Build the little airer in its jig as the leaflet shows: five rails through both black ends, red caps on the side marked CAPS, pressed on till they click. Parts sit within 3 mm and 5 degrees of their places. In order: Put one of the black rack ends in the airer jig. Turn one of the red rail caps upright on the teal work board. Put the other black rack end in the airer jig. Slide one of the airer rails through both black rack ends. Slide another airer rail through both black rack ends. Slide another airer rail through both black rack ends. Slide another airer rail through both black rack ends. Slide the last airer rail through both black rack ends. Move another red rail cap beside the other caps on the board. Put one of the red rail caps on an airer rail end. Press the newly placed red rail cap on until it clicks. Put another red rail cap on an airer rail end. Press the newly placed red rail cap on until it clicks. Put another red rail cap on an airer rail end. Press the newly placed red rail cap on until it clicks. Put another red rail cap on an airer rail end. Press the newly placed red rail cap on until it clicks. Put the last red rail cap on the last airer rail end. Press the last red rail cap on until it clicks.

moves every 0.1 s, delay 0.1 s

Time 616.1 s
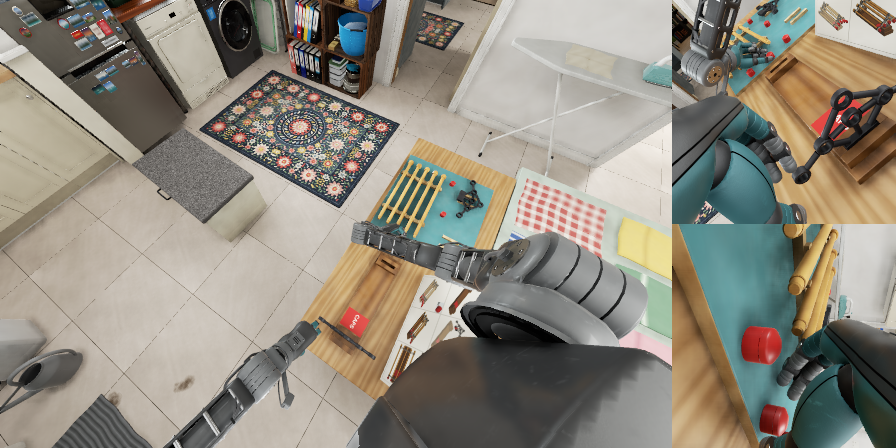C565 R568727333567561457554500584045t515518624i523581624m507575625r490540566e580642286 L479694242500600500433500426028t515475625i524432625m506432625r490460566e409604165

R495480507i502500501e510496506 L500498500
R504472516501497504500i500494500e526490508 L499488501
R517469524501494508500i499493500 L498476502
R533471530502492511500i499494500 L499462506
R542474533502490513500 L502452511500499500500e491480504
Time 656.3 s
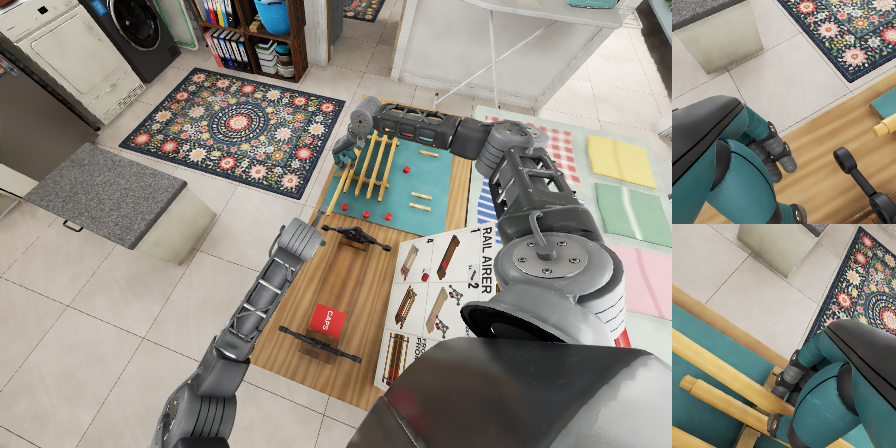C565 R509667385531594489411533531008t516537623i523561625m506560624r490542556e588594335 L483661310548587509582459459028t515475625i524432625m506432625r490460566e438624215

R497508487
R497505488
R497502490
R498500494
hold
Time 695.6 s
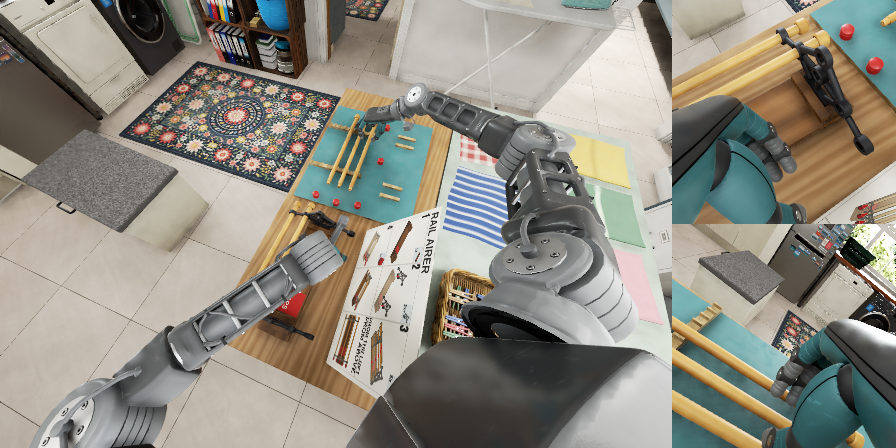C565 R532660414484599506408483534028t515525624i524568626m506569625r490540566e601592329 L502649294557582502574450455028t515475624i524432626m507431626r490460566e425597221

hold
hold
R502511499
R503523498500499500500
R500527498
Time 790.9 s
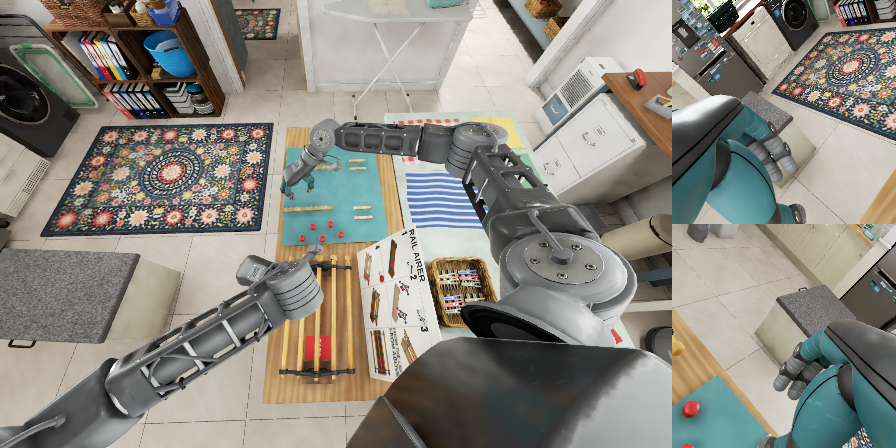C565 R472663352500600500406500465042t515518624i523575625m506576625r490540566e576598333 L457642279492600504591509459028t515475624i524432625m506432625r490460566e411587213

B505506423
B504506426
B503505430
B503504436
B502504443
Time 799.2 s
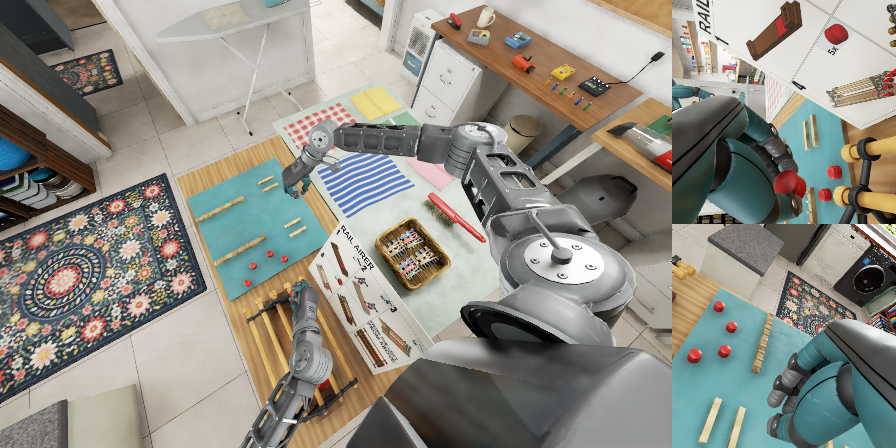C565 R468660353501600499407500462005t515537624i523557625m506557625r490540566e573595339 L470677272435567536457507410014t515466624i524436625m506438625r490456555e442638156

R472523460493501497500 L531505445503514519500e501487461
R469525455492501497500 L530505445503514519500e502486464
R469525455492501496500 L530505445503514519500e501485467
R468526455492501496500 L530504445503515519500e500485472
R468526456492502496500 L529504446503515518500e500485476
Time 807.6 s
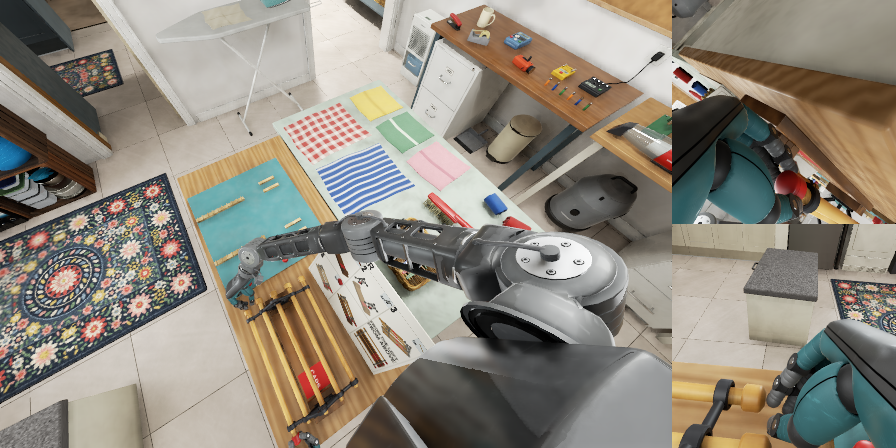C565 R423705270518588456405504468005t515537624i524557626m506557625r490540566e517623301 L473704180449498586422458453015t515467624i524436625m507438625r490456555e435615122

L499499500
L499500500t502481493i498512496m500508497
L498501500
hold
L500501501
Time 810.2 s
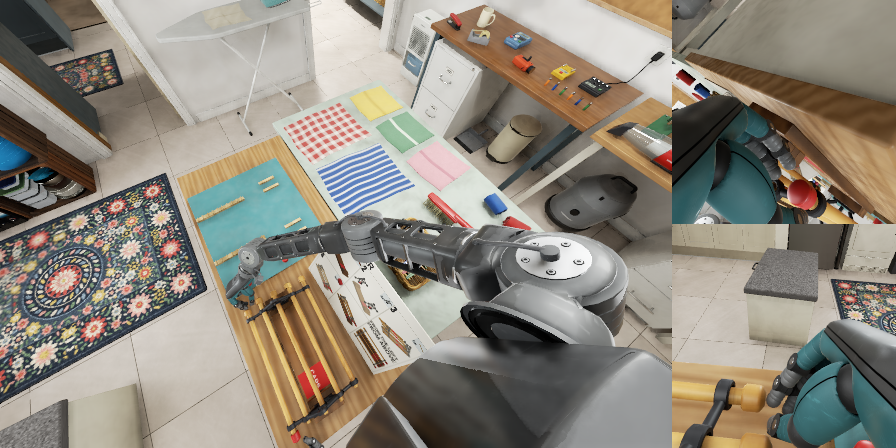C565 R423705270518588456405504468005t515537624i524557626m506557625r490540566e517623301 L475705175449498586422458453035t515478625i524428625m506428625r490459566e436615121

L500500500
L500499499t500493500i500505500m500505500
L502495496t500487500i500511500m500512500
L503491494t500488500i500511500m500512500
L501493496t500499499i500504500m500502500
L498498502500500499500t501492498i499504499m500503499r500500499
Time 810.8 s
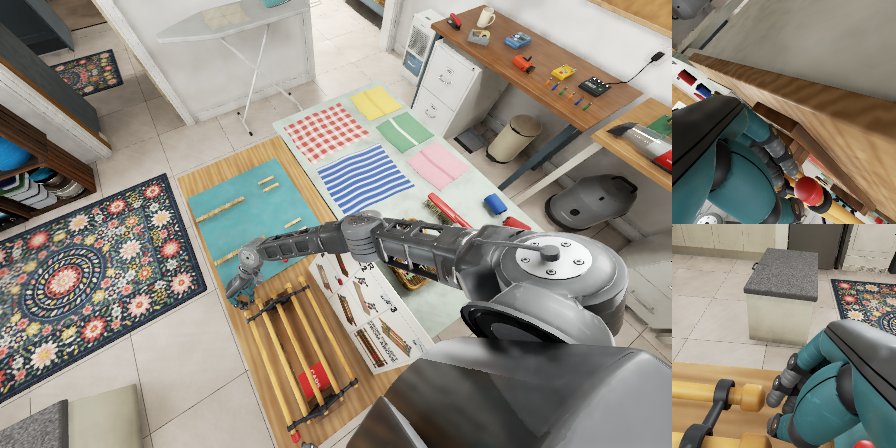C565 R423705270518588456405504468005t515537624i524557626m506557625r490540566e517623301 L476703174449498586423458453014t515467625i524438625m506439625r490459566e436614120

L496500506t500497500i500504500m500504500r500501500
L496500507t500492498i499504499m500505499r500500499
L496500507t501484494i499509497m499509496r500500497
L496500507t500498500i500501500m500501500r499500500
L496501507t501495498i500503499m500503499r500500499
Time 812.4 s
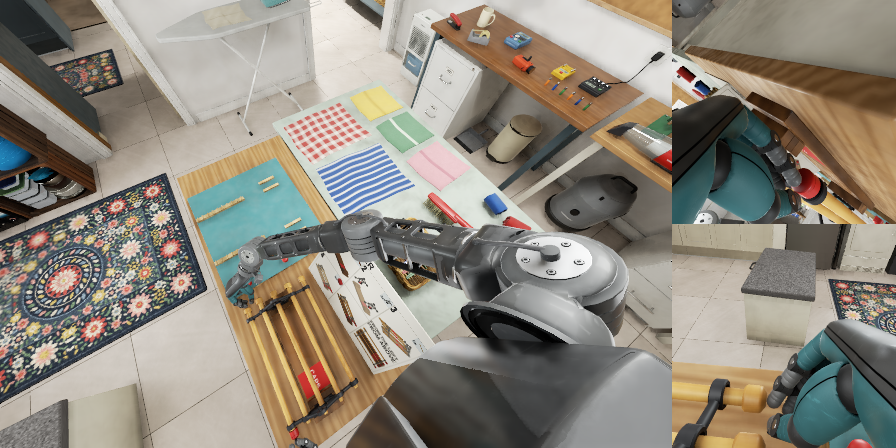C565 R423704271518588457405504468005t515537624i523556625m506557625r490540566e517623301 L473702178449499586422458454004t515463624i523446625m506443625r490460566e434612121

R503501494 L496499507i502490502
hold
L497500506i502489503
L499500502
R502501495 L501500498
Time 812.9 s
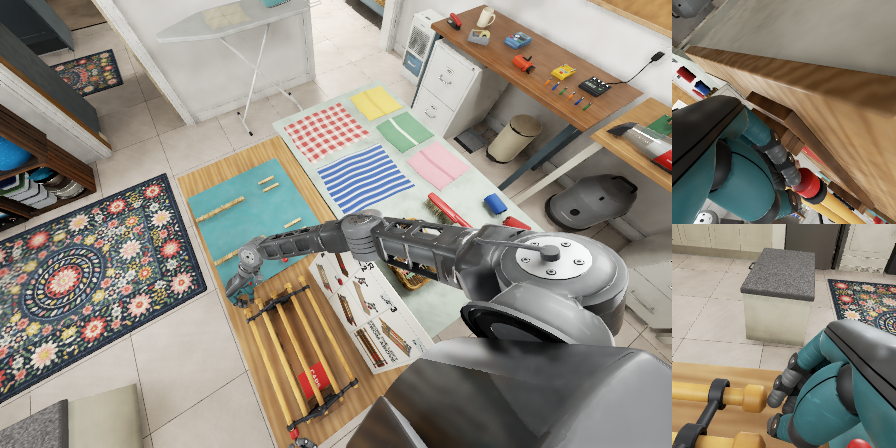C565 R423704271518588457405503469005t515537624i523557625m506557625r490540566e517623301 L473702178450499586422458454004t515463624i523445624m506443625r490460566e434612121

L504500495i502490503
Ri501500500 L506500493
R501501498 L506500493i501498500
L504500494i499506498
Ri499500500 L501500497i498508498
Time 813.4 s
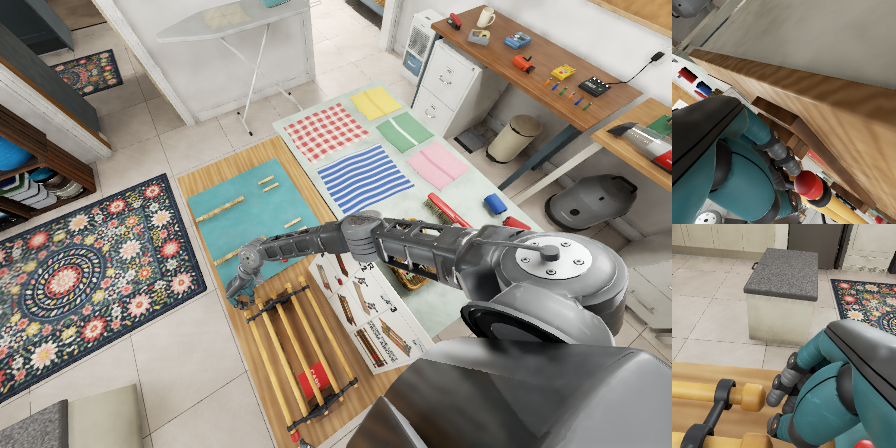C565 R423705270518588456405504468005t515537624i524557625m506557625r490540566e517623301 L475702175449498586422458453010t515463624i525435628m506443625r490460566e435613120

hold
hold
R501500499 L507493493t500512500i500489499m500488500
R501500498 L516485490t500518500i500483500m500484500
L529480503i500485500m500484500
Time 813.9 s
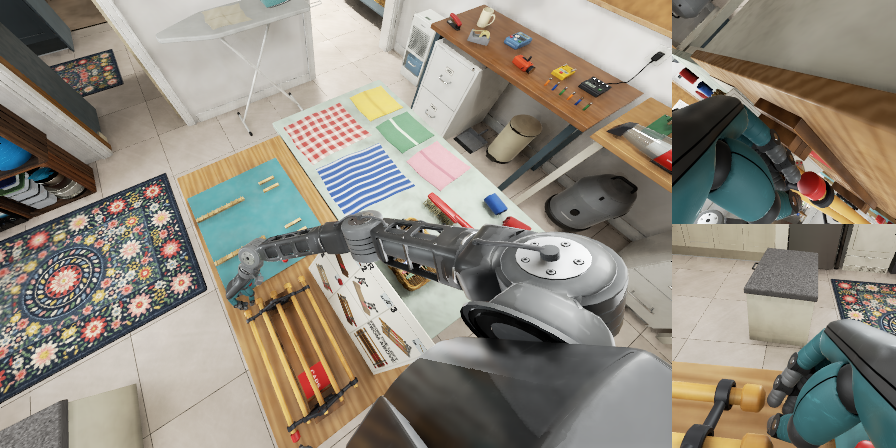C565 R423705270518588456405504468005t515537624i523557625m506557625r490540566e517623301 L476701173449498586422458453011t515466625i523440626m506440625r490460566e435613119

R499500501 L538477522i500492500
R495496510 L542476532
R492491518 L543475533
R495481527 L541475535e510515505
R501473535 L538475538500498498500
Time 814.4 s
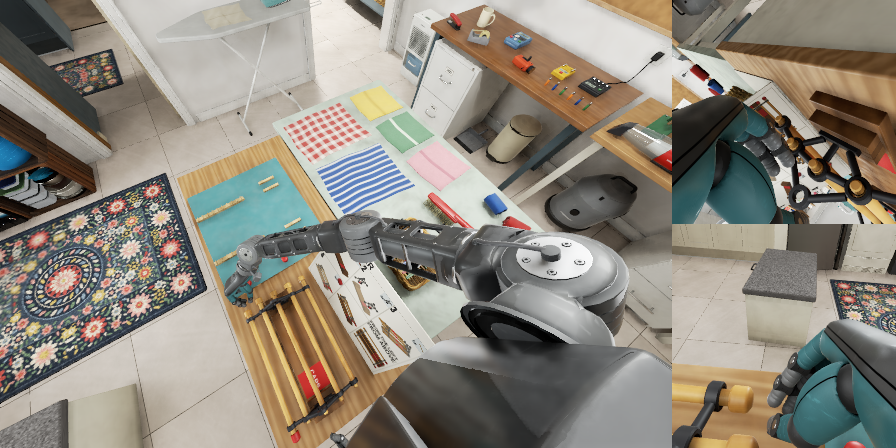C565 R422703273518588456405504468005t515537624i523557625m506557625r490540566e515622301 L496688184449498586422458453042t515481624i524425625m506424625r490460566e439614118

R508470543501500498500 L524479547499494492500
R513471546502501495500 L507483554498490486500
R513478550503501493500e505480523 L489488557497487483500
R512485553503501491500e494479514 L479492557497486480500
R510489551503501490500e488481506 L473493555497485479500
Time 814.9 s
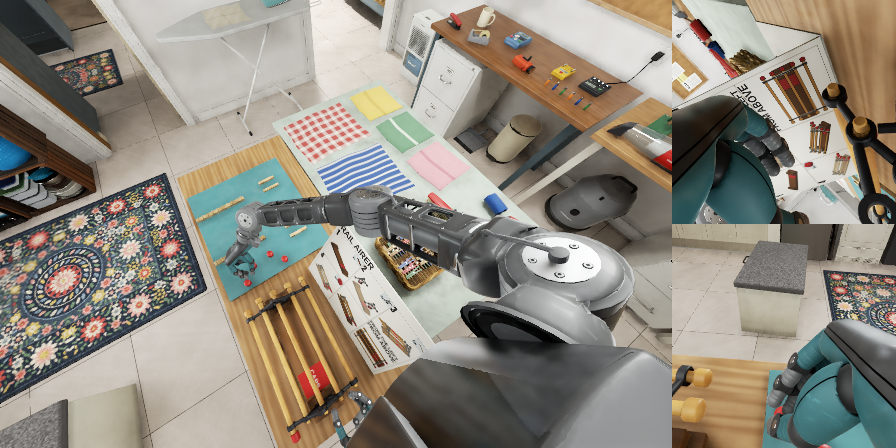C565 R426689296523588459406510469005t515537624i523557625m506557625r490540566e520614314 L504678210438511578424471443042t515482624i524425625m506424625r490460566e444623123

R509490546503501491500e485483501 L471492553497484479500
R507492536503501493500 L471492552497484479500
R505495526502501495500 L470495552496484479500e498514524
R502498512501500497500 L470496553496484479500e498516529
R500499504 L470496555497484479500e500517533
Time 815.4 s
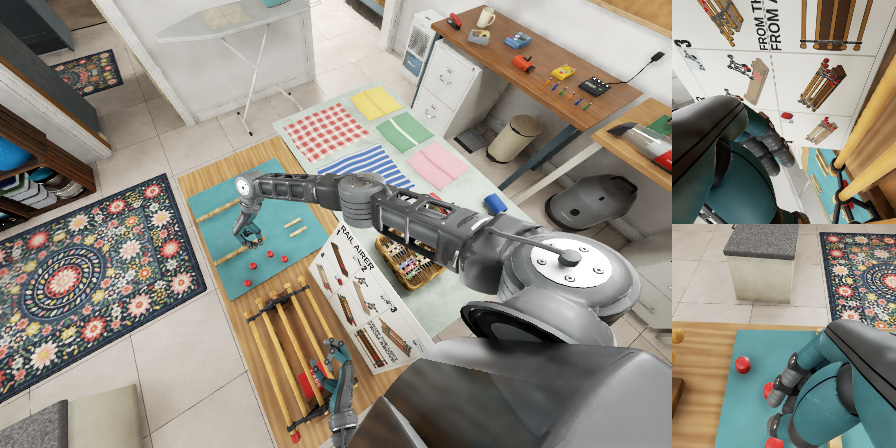C565 R431684319535586462407525472005t515537624i523557625m506557625r490540566e513605315 L488676238428542555437495422042t515482624i524425625m506424625r490460566e444630133

L471496556497484478500e501517537
L470496555496484478500e501515540
L469496554496485479500e500512541
L467498551497485479500e499509541
L462502545497484478500e496504537
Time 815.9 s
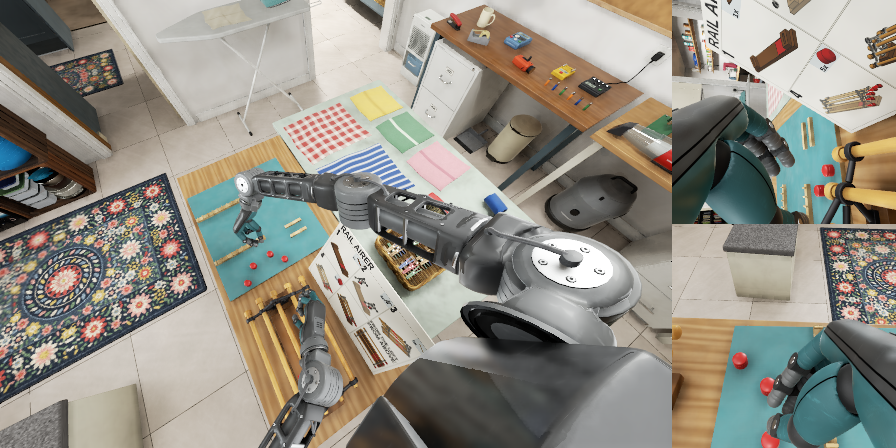C565 R431684320536586463408526472005t515537624i523557625m506557625r490540566e512605314 L471675268438572531465509407042t515482624i524425625m506424625r490460566e444639154

L456506538497484478500
L450511530497484479500
L446516522497484479500
L444519513497485480500
L442521507497486481500
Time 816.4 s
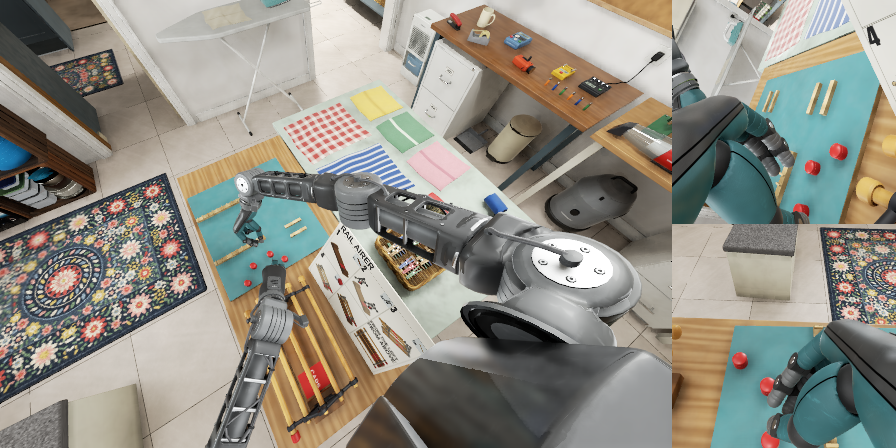C565 R431684320536586463408526472005t515537624i523557625m506557625r490540566e512605314 L447680286466593511499511401042t515482624i524425625m506424625r490460566e440639169

L443522505497486482500
L446520505498487483500
L459515504498490487500
L473510502499493491500
L487505501
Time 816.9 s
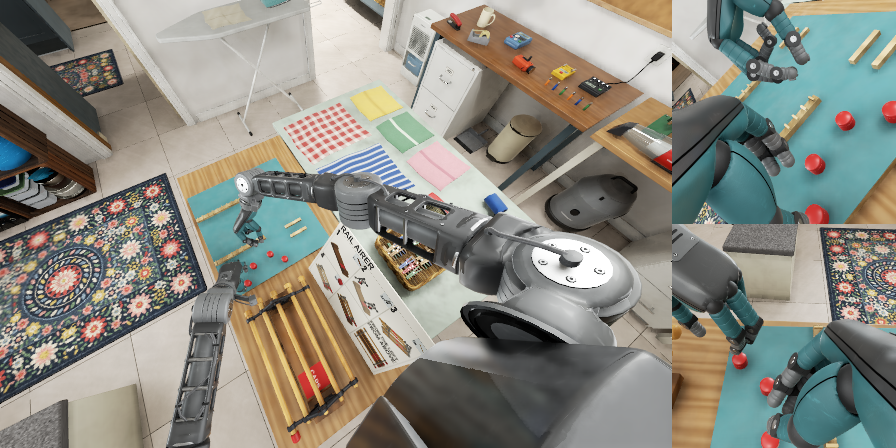C565 R431684320536586463408526472005t515537624i523557625m506557625r490540566e512605314 L420691289496600501526502403042t515482624i524425625m506424625r490460566e434634175

L496502500500499499500
hold
hold
L501509501
L501519501
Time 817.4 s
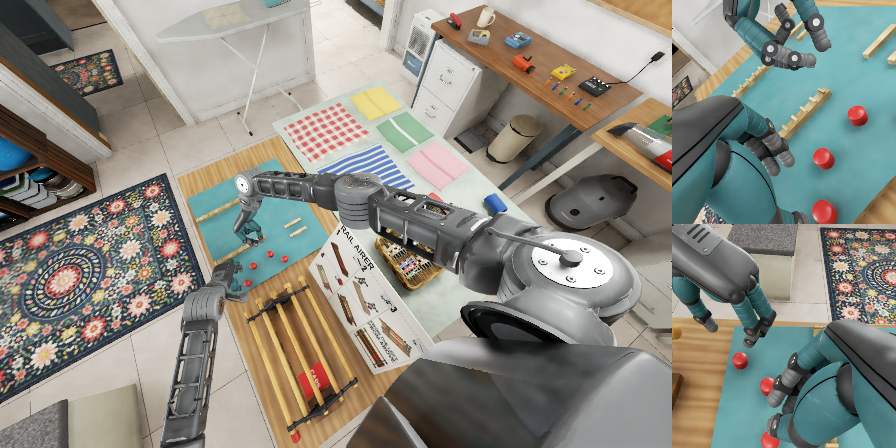C565 R431684320536586463408526472005t515537624i523557625m506557625r490540566e512605314 L417693289500600500529500404042t515482624i524425625m506424625r490460566e433634176

L502526500
L500529499499500501500
L500526500
L501521500
L501517499
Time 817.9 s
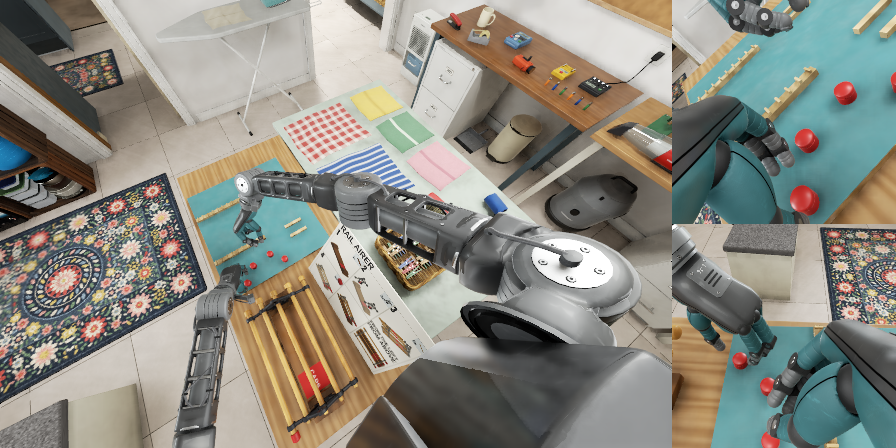C565 R431684320536586463408526472005t515537624i523557625m506557625r490540566e512605314 L417706289500600499529500404042t515482624i524425625m506424625r490460566e437636179

L501514499
L501508499
hold
L500500500
hold
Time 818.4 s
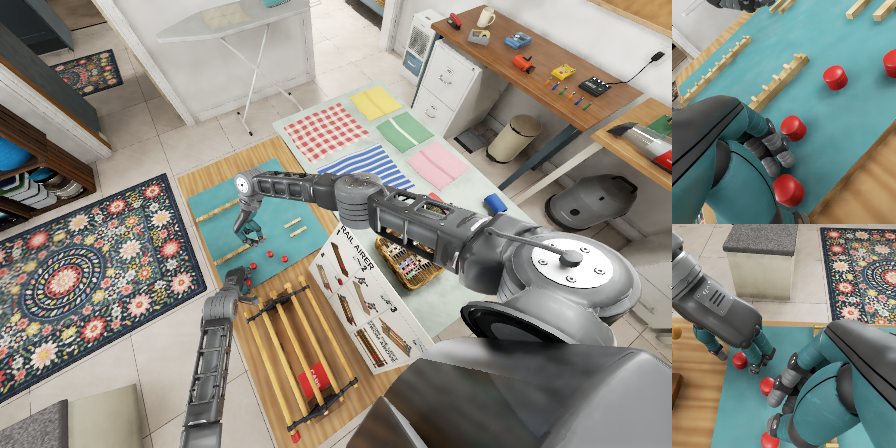C565 R431684320536586463408526472005t515537624i523557625m506557625r490540566e512605314 L417712289500600500529500404042t515482624i524425625m506424625r490460566e439637181

Lt500494500i500505500m500505500
hold
Lt500494500i500505500m500505500
Lt500495500i500505500m500505500
Lt500496500i500505500m500505500
Lt500496500i500505500m500505500
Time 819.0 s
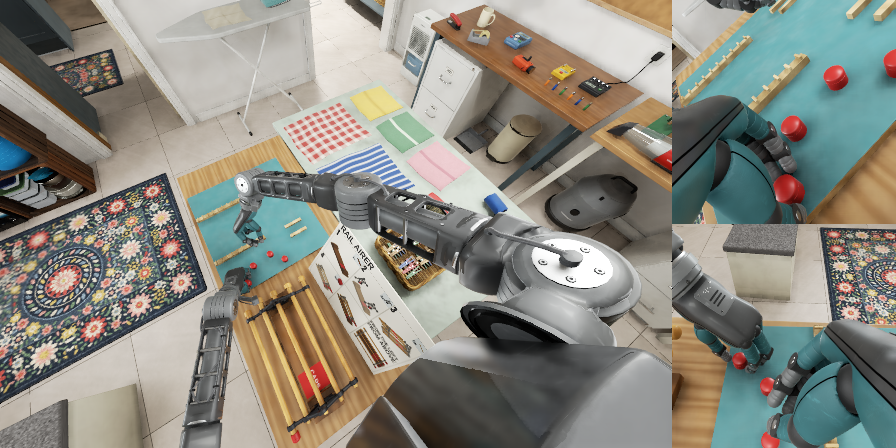C565 R431684320536586463408526472005t515537624i523557625m506557625r490540566e512605314 L417712289499600500529500404027t515474624i524432625m506432625r490460566e439637181

Lt500496500i500505500m500505500
Lt500496500i500505500m500505500
Lt500498500i500506500m500505500
Li500501499m500501499
Lt501487496i499505498m500505497r500500498
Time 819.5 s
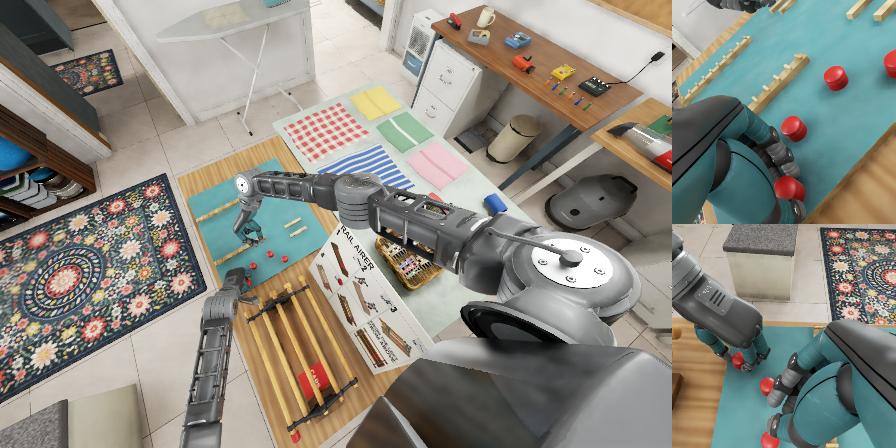C565 R431684320536586463408526472005t515537624i523557625m506557625r490540566e512605314 L417711289499600500529500404018t515471625i524439626m506438626r490460566e439637181

Lt502476491i498509496m500509495r500500497
Lt503471488i498513495m500513494r500500497
Lt502473489r500500497
Lt502475490i498514495r500500497
Lm499514494r500500497
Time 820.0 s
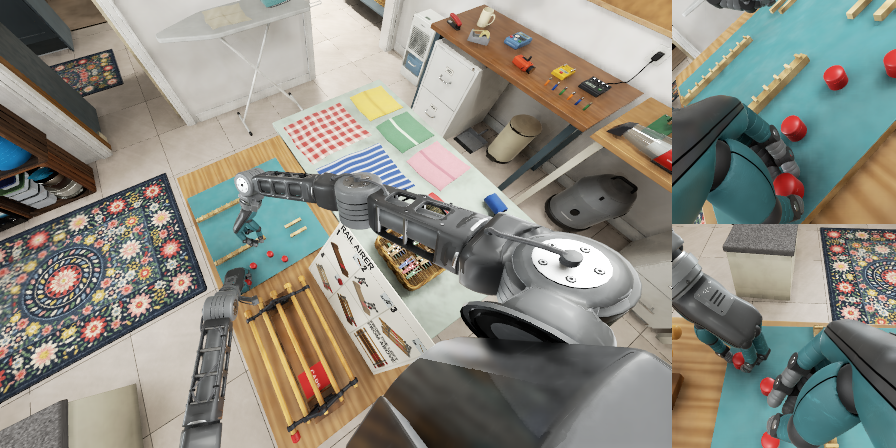C565 R431684320536586463408526472005t515537624i523557625m506557625r490540566e512605314 L417712289499600500529500404015t516468624i524439625m507437625r490460562e439637181

L500498500r500500497
L500489500e494497496
L504478500501501502500t502474490r500499497
L519471498502506508500
L537469496502512514500
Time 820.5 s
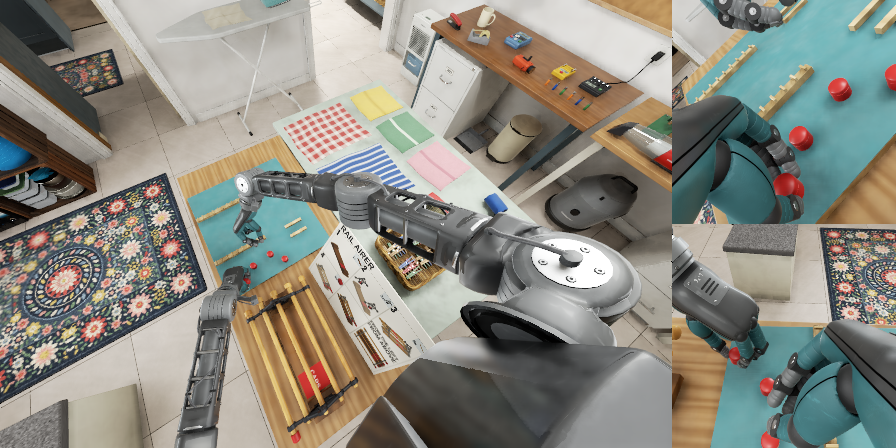C565 R431683320536586463408526472005t515537624i523557625m506557625r490540566e512605314 L419705289496600501527502404014t516468624i525440625m507437625r490459558e437636179

L547470494502515519500r500499499
L550470494503516521500
L552470494504517521500
L552470494503517521500
L549473490503517522500
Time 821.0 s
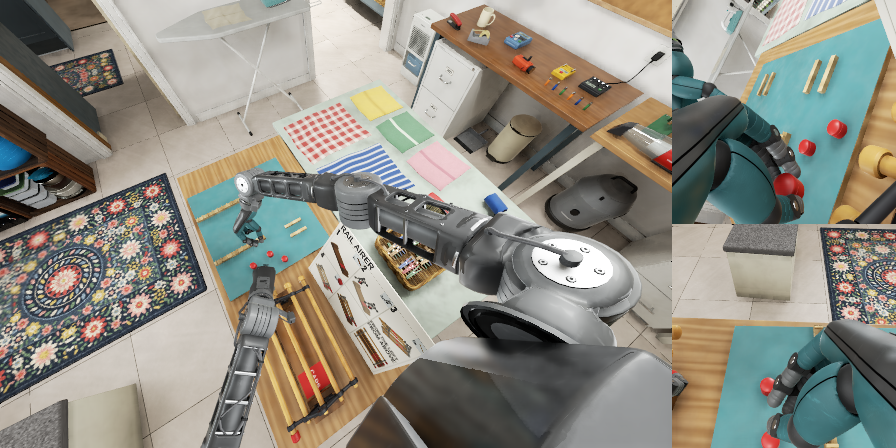C565 R431684320536586463408526472005t515537624i523557625m506557625r490540566e512605314 L444688286462592512495511401014t516468624i525440625m507437625r490458556e441639168

L547477485503517521500e504501487
L545484475503517521500e503500481
L543490467504517521500e504499473
L540497456503516521500e504495464
L536500449503515520500e502491459
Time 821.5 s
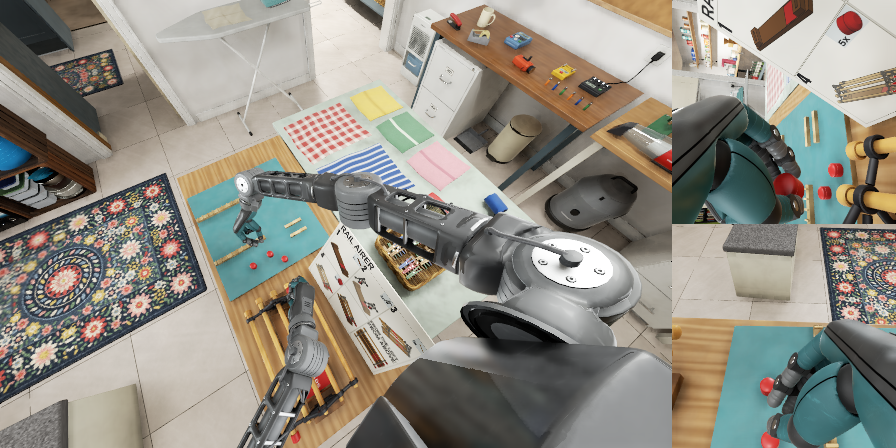C565 R431683320536586463408526472005t515537624i523557625m506557625r490540566e512605314 L468677274436569534460508409014t516467624i525440625m507437625r490458556e444640159

L533502445503515519500e500487457
L531503443503515519500e499485458
L530503444503515519500e499483461
R500501499 L529503444503514519500e499482466
R499503491 L530504445503514519500e499481471
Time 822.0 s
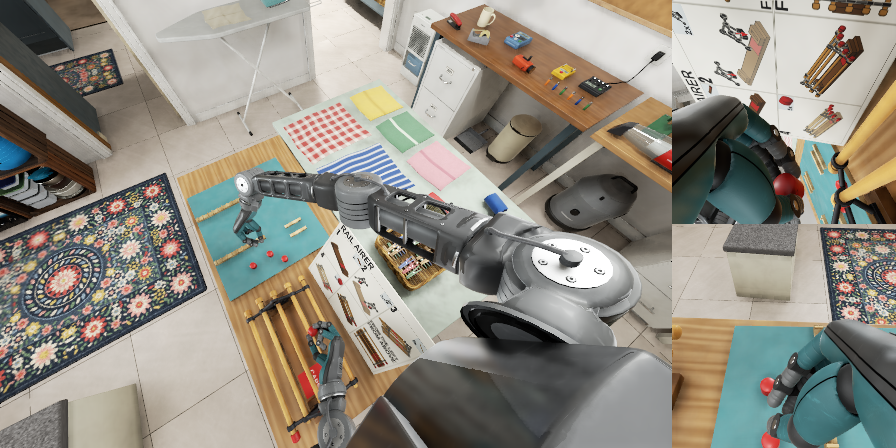C565 R431683320536586463408526472005t515537624i523557625m506557625r490540566e512605314 L485677245429542557435494424014t516467624i525440625m507437625r490458556e445632136

R498506480 L530505445503515519500e500483475
R498509466 L528505445503515519500e499484479
R498512455 L527505445503514519500
R498514449 L525507443503514518500
R499515448 L520510442503514517500
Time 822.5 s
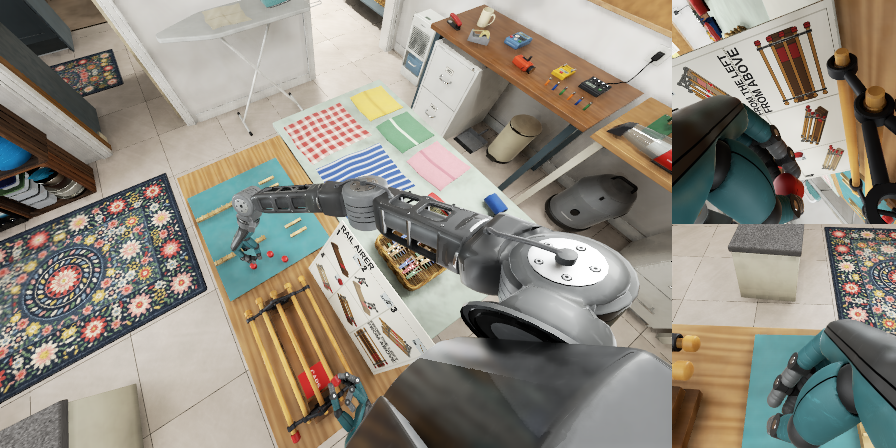C565 R430688303536586463408526472005t515537624i523557625m506557625r490540566e516609315 L502678215438514577423472443014t516467624i525440625m507437625r490458556e444623123

R502519452 L506516444503511515500
R506522458e505511494 L491523448502508511500
R507518469501500500500 L478529455501504506500
R506511481 L468532464
R505504489 L466533471500500500500
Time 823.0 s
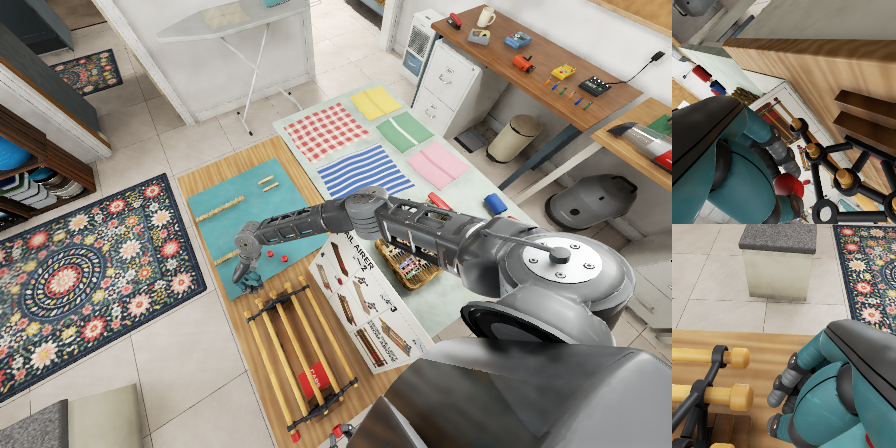C565 R432698281536586464408527472005t515537624i523557625m506557625r490540566e519615312 L499689187449500586422458454014t516467624i525440625m507437625r490458556e442616118

R505501492 L469531476
R504500493 L477520491
R504500494 L485509507
L492502510
hold
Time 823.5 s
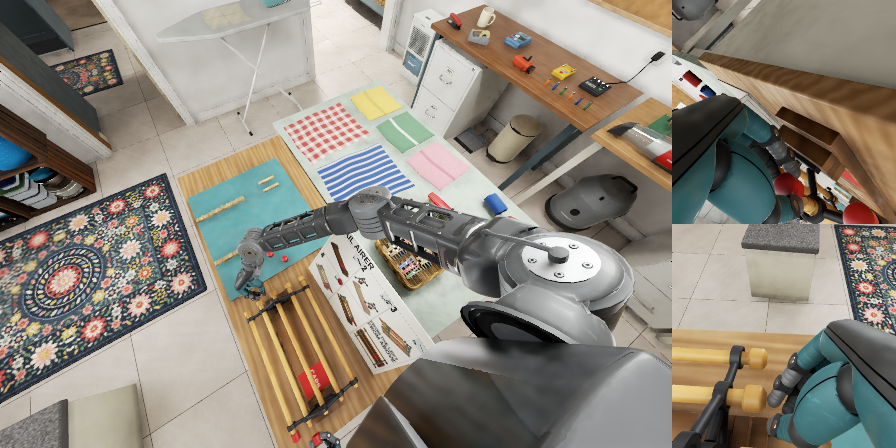C565 R435699277536586464408527472005t515537624i523557625m506557625r490540566e521617313 L487700182450500586422458454014t516467624i525440625m507437625r490458556e440616119

L500500500
hold
R500500500 L500500501
R501500499 L498500503
R501501498 L497499506
R501501498 L496499507t503475490i496513495r500499499
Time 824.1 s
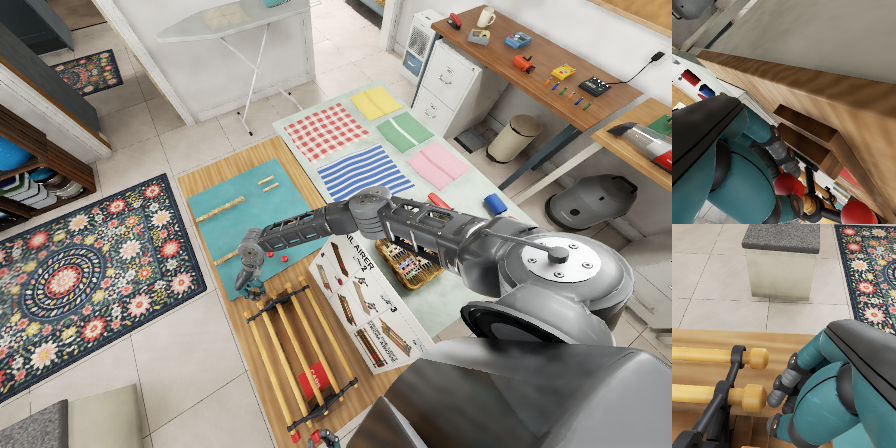C565 R435699277536586464408527472005t515537624i523557625m506557625r490540566e522617313 L486700183449500586422458454014t516467624i525440625m506437625r490458556e439616119

R501500498 L496500506
L497500504
L498500502501501500500
L499500501
L500501502500500500500
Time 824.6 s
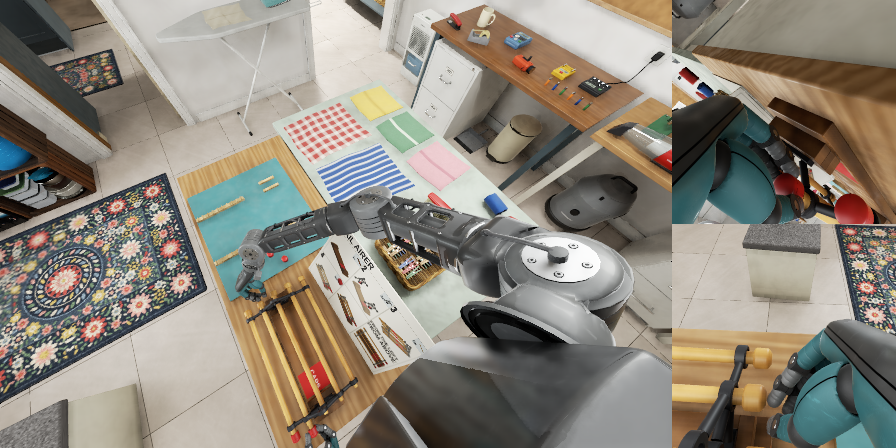C565 R435699276536586464408527472005t515537624i523557625m506557625r490540566e522617313 L484700185450500587421458454014t516467624i524439625m506438625r490457555e438615120

L501501503
L501500503
L500499502
L498499502
Ri501499500
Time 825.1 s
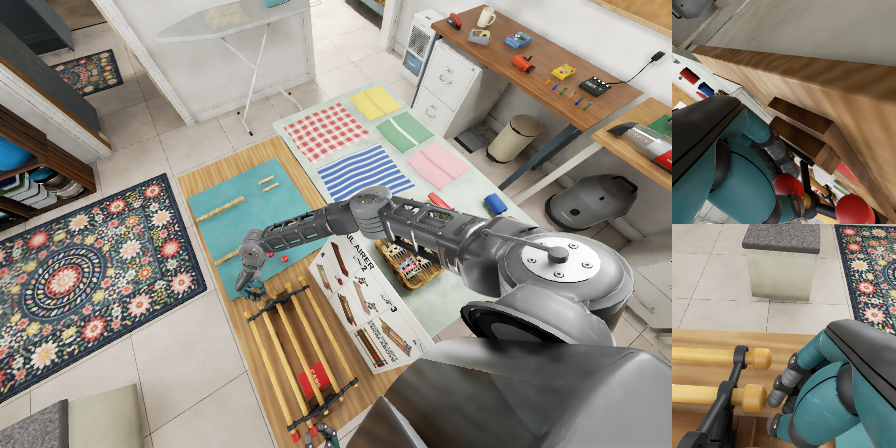C565 R435699276536586464408527472005t515537624i523557625m506557625r490540566e522617313 L485700186450500587421458454014t516468624i524439625m506438625r490457555e438616120

L498501502
L498501503
L498500504
Ri499501500
hold
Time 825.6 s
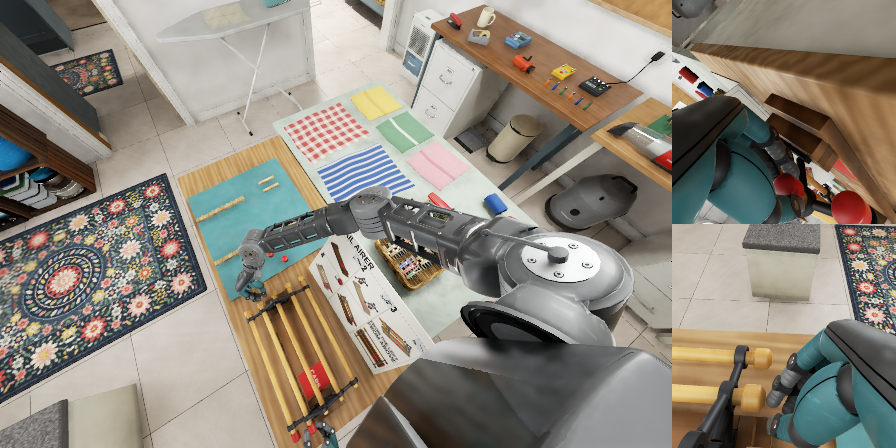C565 R435699276536586464408527472005t515537624i524556625m506557625r490540566e522617313 L484700187450500587421458454014t516468624i524439625m506438625r490457555e438615120

hold
hold
Lt501481493i498510497m500510496
Lt500493498i499503499m500504499
Ri501501501 Lt500501500i500499500m500499500
Lt500503500i500497500m500497500
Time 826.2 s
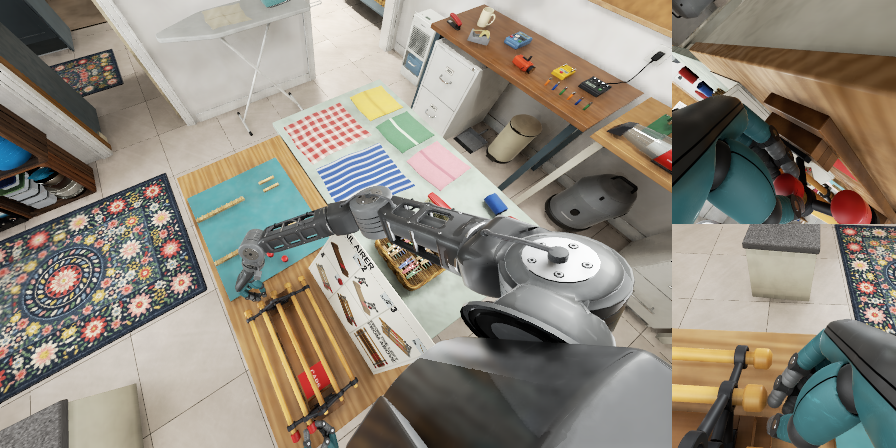C565 R435699276536586464408527472005t515537624i523557625m506557625r490540566e522617313 L483700187450500587421458454016t516468624i524439625m506437625r490457555e438615120

Lt500504500i500495500m500495500
Lt499509500i500490500m500490500r500502504
Lm500493500r500501505
Ri500499499 Lt499505500i500496500m500497500r500500506
Lt500501500r500501506
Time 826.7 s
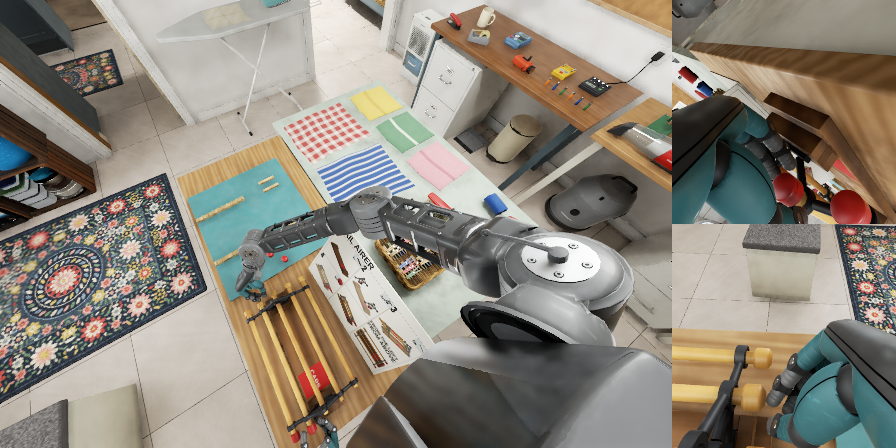C565 R435699276536586464408527472005t515537624i524557626m506557625r490540566e522617313 L483700188450500587421458454035t515478624i524428625m506428625r490458560e438615120

L502500497
L504500493r500501503
L507500488e501502501
L508500485
L505499490r500500501
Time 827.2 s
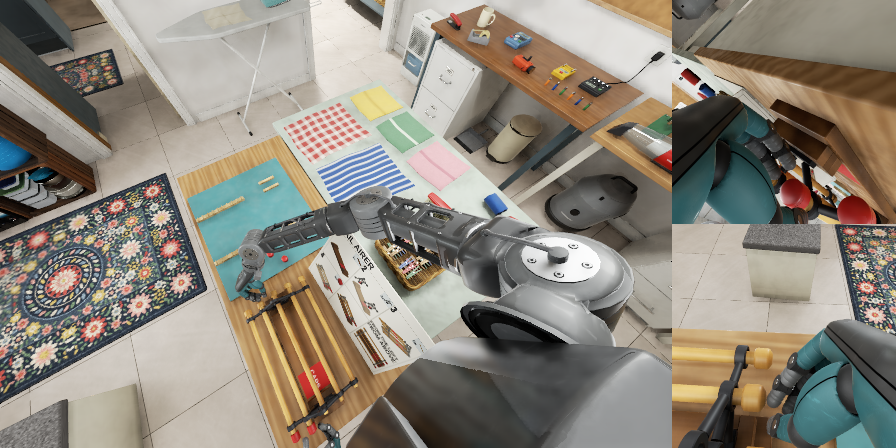C565 R435699276536586464408527472005t515537624i524556625m506557625r490540566e522617313 L486700184450500587421458455035t515478624i524429625m506428625r490459565e438616120

hold
hold
hold
L501495495t500495500i500505500m500506500
L502490491500500501500t500489500i500511500m500512500
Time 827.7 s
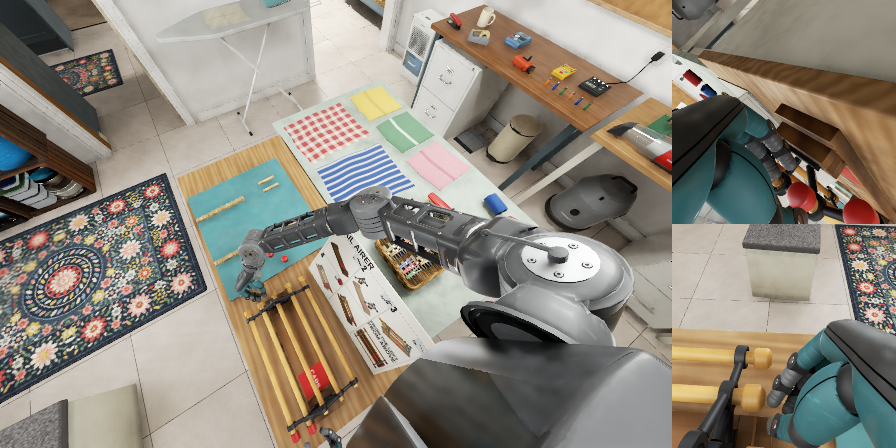C565 R435699276536586464408527472005t515537624i524556625m506557625r490540566e522617313 L486700182450500587421458454034t515478624i524429625m506428625r490459566e438616120

L501492494t500489500i500511500m500512500
L499497502t500490500m500505500
L496500506t500498500i500505500m500504500
L495501506t500497500m500503500
L496500506t500498499i499501499m500502499
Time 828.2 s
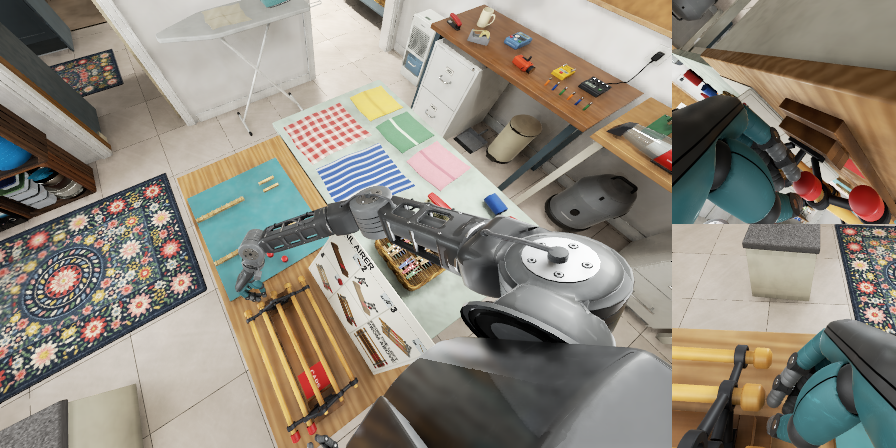C565 R435699276536586464408527472005t515537624i524556625m506557625r490540566e522617313 L486697181450499587422457454009t515466624i524442625m506441625r490459566e438614118

L497500508t501490497i499505498m500505498r500500498
L496500508t500498500i500501500m500502500r500501500
R501500499 L495500508t500494498i500503500m500504499r500500498
Ri500501501 L494500507t501490496i499505499m500505497r500500497
R502501496499500500500 L495499507t499503502i501496502m500498501r500500501
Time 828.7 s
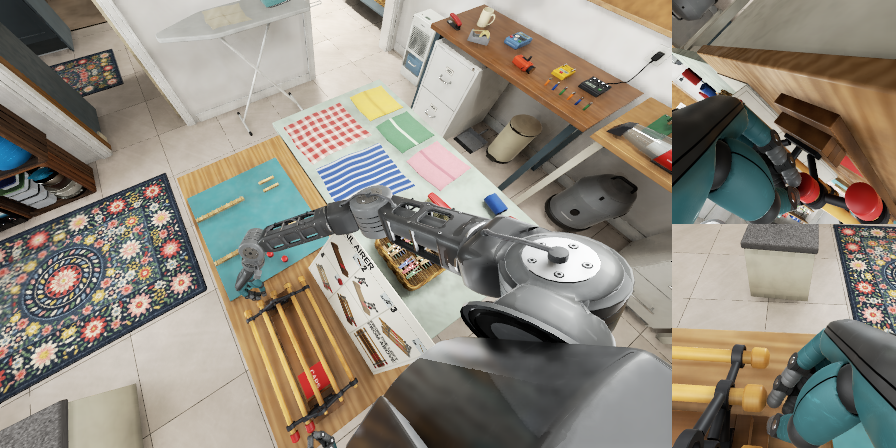C565 R435698277535586464408526473005t515537624i523556625m506557625r490540566e522617313 L485697184450500587421458455000t516459622i523447624m506447624r490460564e437613119

Li501494502
Lm500496502
R502502495 L498500501t500502500i501493502
R501502497 L501500496i501493503
R501501497i502501500 L504500493i501493503
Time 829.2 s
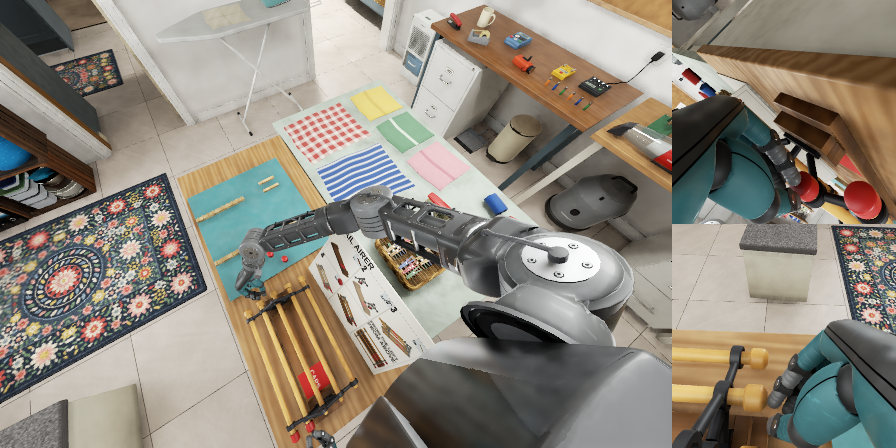C565 R435698277535586463407526473005t515537624i523556626m506557625r490540566e522617313 L484697184450500587422457455004t515463624i523444625m506443625r490460566e437613119

L506500491
L505500492i500501499
R500500500i499500500 L503500495i500504498
hold
L501500499
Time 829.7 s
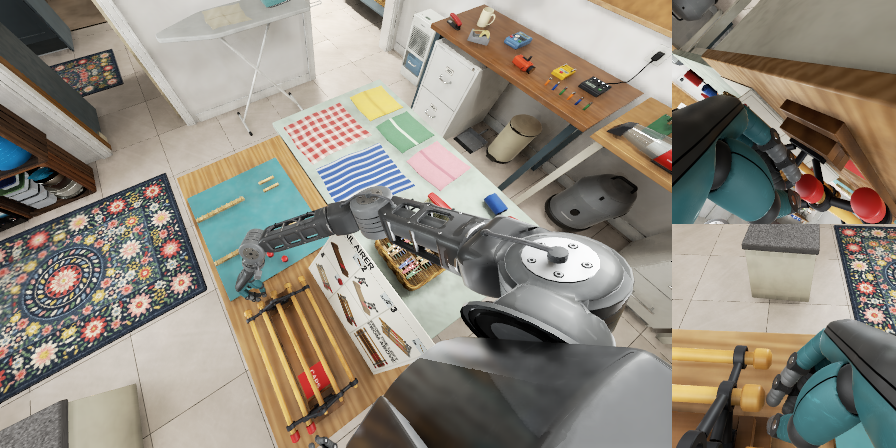C565 R435699276536586463408526472005t515537624i524557626m506557625r490540566e522617313 L486697180450499587422457454005t515463624i524442625m506443625r490460566e438614118

hold
hold
R495496510 L507492494t500507500i500494500m500493500
R491491521 L516484492t500519500i500482500m500481500
R495479531 L528479506i499484500m500483500
R504471539 L537477525i499489500
